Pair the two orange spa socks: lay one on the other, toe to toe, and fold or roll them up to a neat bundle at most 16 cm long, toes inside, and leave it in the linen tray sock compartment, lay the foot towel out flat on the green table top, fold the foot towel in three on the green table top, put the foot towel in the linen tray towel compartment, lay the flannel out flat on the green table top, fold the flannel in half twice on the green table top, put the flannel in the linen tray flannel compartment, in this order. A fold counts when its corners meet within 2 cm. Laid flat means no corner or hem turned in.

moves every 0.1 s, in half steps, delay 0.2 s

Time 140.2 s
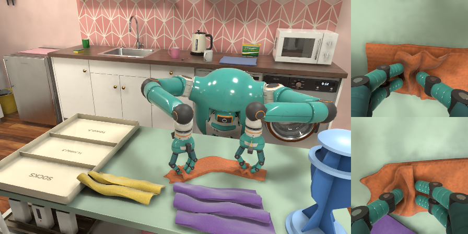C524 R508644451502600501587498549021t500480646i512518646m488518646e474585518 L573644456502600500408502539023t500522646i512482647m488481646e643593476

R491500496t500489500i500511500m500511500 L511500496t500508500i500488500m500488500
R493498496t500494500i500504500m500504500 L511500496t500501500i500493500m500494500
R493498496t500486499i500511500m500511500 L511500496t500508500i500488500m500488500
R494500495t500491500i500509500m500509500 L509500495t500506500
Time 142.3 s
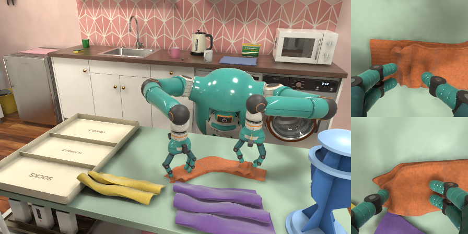C524 R505644449502600501587498549057t500462645i512536646m488536646e474586518 L572638457501600500408500539033t500525645i512475647m488475647e643590476

L503524499t500495499i500504499m500504499
L501522498t500502501i500499501m500499501
L502518496t500502501
L503510499i500499501
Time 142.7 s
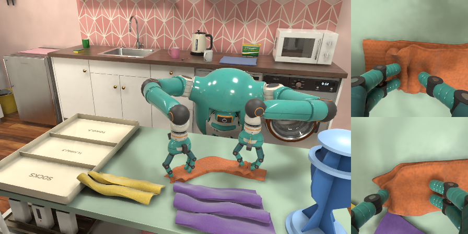C524 R505644449502600501587498549057t500462645i512536646m488536646e474586518 L571642457500600501408500539023t500520645i512480646m488480646e643592476

L503504499
hold
L500502500i500499500
hold
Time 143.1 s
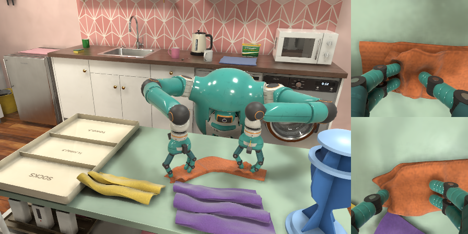C524 R505644450502600501587498549057t500462645i512536646m488536646e474586518 L572645457500600501408500539025t500522646i512480647m488479647e643593476

hold
L504502497t500504500i500495500m500496500
L506502496t500506500i500494500m500494500
L507502495t500508500i500491500m500491500
L506502496t500507500m500495500
L506500496t500509500i500494500m500495500
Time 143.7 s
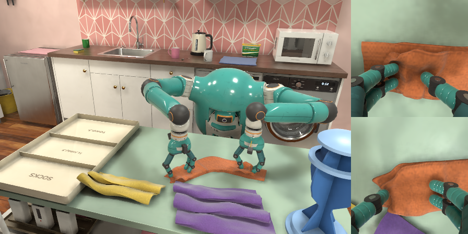C524 R505644450502600501587498549057t500462645i512536646m488536646e474586518 L572645457500600501408500539033t500526645i512476646m488475646e644593476

L504500495t500509499i500495500m500496500
L504502495t500510499i500493500m500495500
L506502496t500509499i500492500m500495500
L506500496t500508500i500491500m500494500
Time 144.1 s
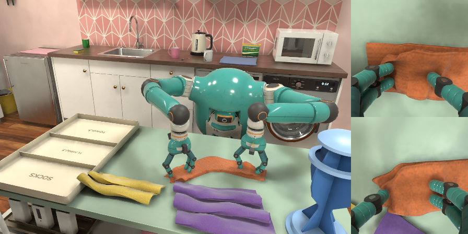C524 R505644450502600501587498549057t500462645i512536646m488536646e474586518 L574645456500600501408500539049t500535645i512469646m488469646e645593476

L506500496t500508500i500489500m500492500
L507502495t500507500i500490500m500492500
L506502496t500504501
L504500497t500501501i500499500m500499500
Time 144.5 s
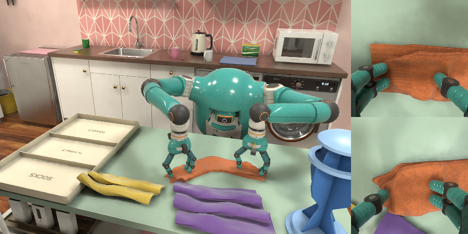C524 R505644450502600501587498549057t500462645i512536646m488536646e474586518 L575645455500600501408500539066t500544644i512459646m488463646e646593476

Lt500491501i500507500m500507500
Lt500481498i500515499m500514498
Lt500499500i500501500m500501500
Lt500502500i500498500m500494500
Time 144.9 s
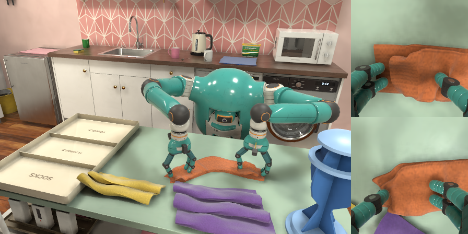C524 R505644450502600501587498549057t500462645i512536646m488536646e474586518 L576645455500600501408500539064t500542645i512459646m488463646e647594476

Lt500507501i500496501m500492501
hold
R502504501501500498500
R502506501
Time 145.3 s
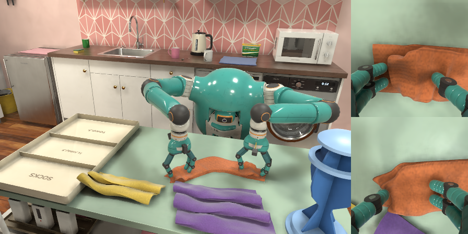C524 R505644449502600501587498549057t500462645i512536646m488536646e474586518 L576645455500600501408500539063t500541645i512460646m488461646e647594476

R502508501501500498500
R502508501501500498500
hold
R502506501t500504500i500497500m500497500
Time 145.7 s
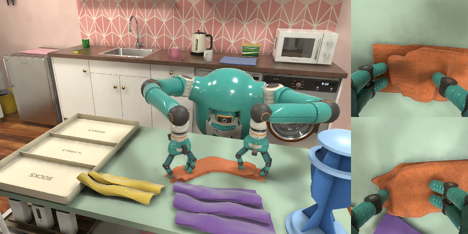C524 R505645450503600502587496549057t500462645i512536646m488536646e474586518 L576645455500600501408500539064t500542646i512460647m488461647e647594476

R504506502t500509499i500493500m500493500
R505506503t500519496i500486498m500486498
R505506503t500528492i500478495m500478495
R505506503t500524492i500479495m500479495
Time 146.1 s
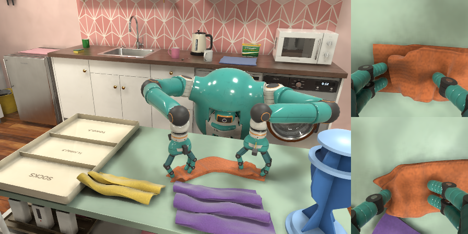C524 R506645450504600502587496549047t500468645i512532646m488532646e474586518 L576645455500600501408500539064t500542646i512460647m488461647e647594476

R505504503t500516495i500485496m500484496 Lt500499500
R505502504t500504501i500492500m500492500 Lt500499500
R505500503t500498504i500497502m500498502
R505500503i500498502
